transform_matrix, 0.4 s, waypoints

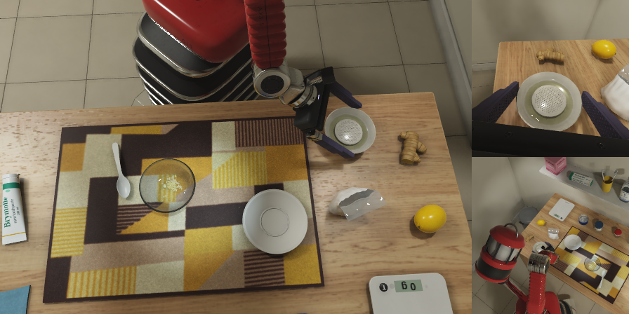R 99 582 56, -37 69 -61, 88 47 -1, 123. Camera 555 612 873, -25 -22 -94, -67 75 0
matrix: -0.280 0.884 -0.374 0.099 0.547 0.467 0.695 0.582 0.789 -0.010 -0.614 0.056; gripper: 0.123

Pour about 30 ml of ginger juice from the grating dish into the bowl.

matrix: -0.225 0.924 -0.309 0.140 0.567 0.382 0.730 0.563 0.792 -0.011 -0.610 0.101; gripper: 0.113
